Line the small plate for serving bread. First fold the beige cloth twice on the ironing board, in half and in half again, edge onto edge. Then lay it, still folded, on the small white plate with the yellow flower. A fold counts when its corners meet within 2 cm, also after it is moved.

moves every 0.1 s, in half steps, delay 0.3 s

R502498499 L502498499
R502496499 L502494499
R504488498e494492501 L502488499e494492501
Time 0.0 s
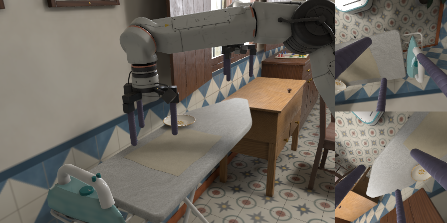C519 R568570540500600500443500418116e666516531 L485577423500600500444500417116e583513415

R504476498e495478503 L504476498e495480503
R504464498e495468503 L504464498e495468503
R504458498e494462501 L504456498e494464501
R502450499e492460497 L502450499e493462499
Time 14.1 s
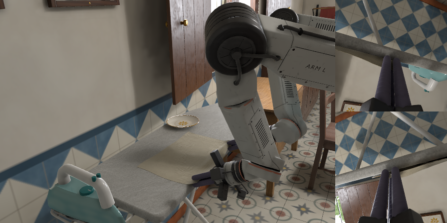C519 R554631502428548550470544415010e609519524 L514631445428548550470544415009e532512380

L503496501
hold
hold
hold
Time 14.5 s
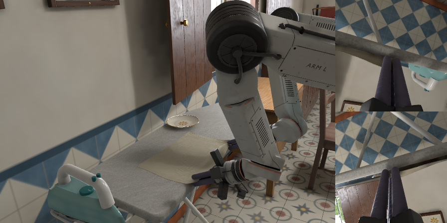C519 R554630502428548550470544415010e609518524 L514630445428548550471544415009e533511380

hold
R496482505498500496500 L498484505499500498500
R487468509495500494500 L490468512495500494500
R482456514492500488500 L483454515490500489500
R480454514489500483500 L482452518487500484500
R480460514485500479500 L484460517485500479500
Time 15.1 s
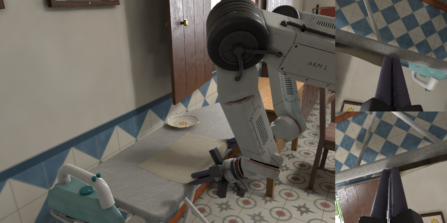C519 R553628503429549549471544415010e610517525 L513628445429549550471544415009e533510379

R483472511483500475500 L485472514482500473500
R485480510482500473500 L487480514481500472500
R487484509480500474500 L490484512482500473500
R490486507480500474500 L493486508482500473500
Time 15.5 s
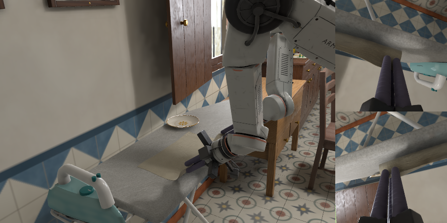C519 R548619506437563545477539411010e619504530 L509619449436563544476538411009e541494376

R494486505483500475500e523490522 L495486507482500473500
R496484505485498479500 L498486505483498475500
R499486503486498480500 L502484504486500480500e554462589
R501486502489500483500 L504486500487500484500e556474588
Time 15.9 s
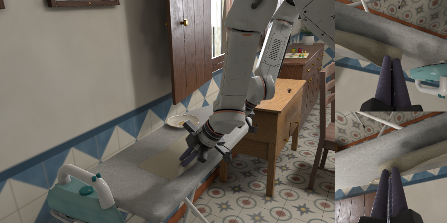C519 R545616507451580535483530406010e626497535 L506616451451580534483530406009e551479384

R504484498490500485500 L504484498489500483500
R506482495489500483500 L507480496489500483500
R509478495487500484500 L512476496489500483500
R513476495487500484500 L514474493486500482500
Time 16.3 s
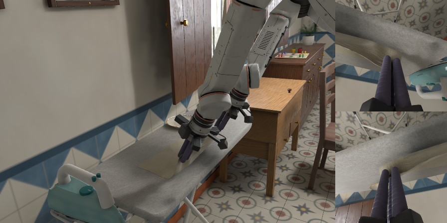C519 R544613508463589526488523403010e630496538 L506613452464590525488522403009e563470402

R520468490485500479500 L520468487485500479500e557508572
R528462481483500475500 L528460481483500475500e546506551
R534454474483500475500 L537454472483500475500e537496524
R539450471486500478500 L544452467486500480500e531486500
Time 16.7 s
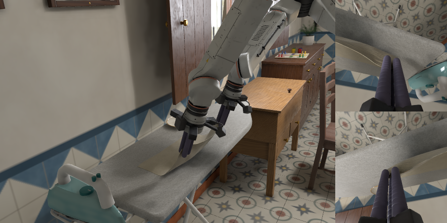C519 R546609507475595517490515402010e633496540 L508608451476596517490515402009e579468422

R543452469492500484500 L547456465491500487500e528480485
R545458470495500491500 L546462467495500489500e521474471
R539468476497500495500 L538470474496502493500e515480472
R527476482497500495500 L528478481e515488486
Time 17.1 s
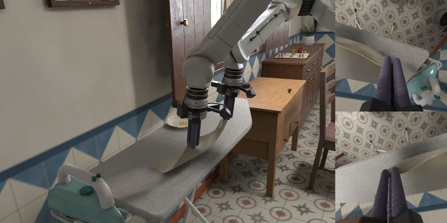C519 R554599501491599505492505400010e636495543 L516598445491599506492505400009e590466427

R513488491 L517488489496500497500e507496496
Le496502502
L501500502500500500500
hold
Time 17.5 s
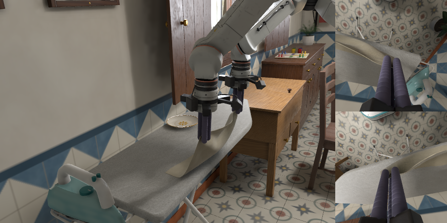C519 R561592496495600503492503400010e640490542 L523592440495600504492503400009e596461422

hold
hold
hold
R504498498
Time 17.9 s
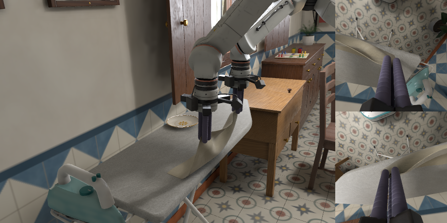C519 R561593497496600503492503400010e640490542 L523592440496600503492503400009e596461421

R503498496 L501498497
hold
hold
hold
hold
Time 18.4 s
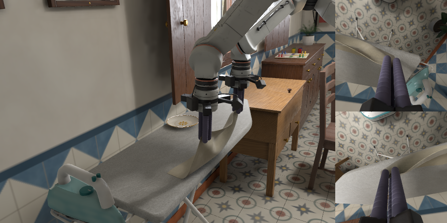C519 R561592496496600503492503400010e640490542 L523592440496600503492503400009e596460421

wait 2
L512498492
R504498498 L521498485
L524498485
R504498498 L517500489
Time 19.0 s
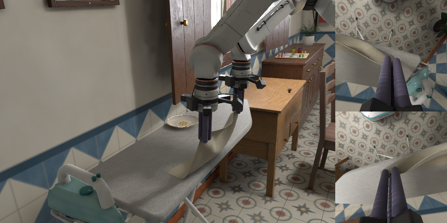C519 R561592496496600503492503400010e640490542 L523592439496600503492503400009e596460421

R502508504 L503506501
R500518509 L491512513499500498500
R498530514497500499500 L481522523
R497538520496500497500 L477530530499500498500
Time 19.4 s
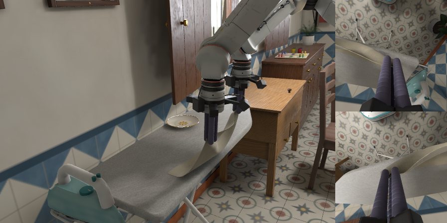C519 R561592496496600503492503400010e640490542 L527592437495600503492503400009e598459419

R493548526497500495500e481542516 L475540535498500496500
R490554530497500495500e478550518 L473548539497500495500
R487556531495500494500 L474556538495500496500
R482554531495500494500 L477560534495500494500e439554529
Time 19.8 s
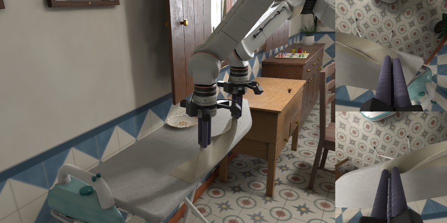C519 R560600500498600501492501400010e639493544 L522598443498600502492502400009e592463423

R481554530495500494500 L479562529494500492500e436556524
R481554523494500492500 L478560523495500491500e442562527
R482548518496500493500 L479554515496500493500e451560527
R487540514497500495500 L481546512495500494500e459554521
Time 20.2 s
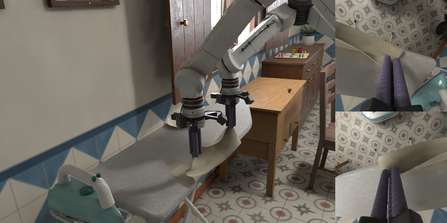C519 R557613507503600497492498400009e634504547 L516611451503600498492498400009e580473431

R489528510495500496500 L486532507495500496500e468544516
R494520505 L491522505498500496500
R498510501499500498500 L496510502
hold
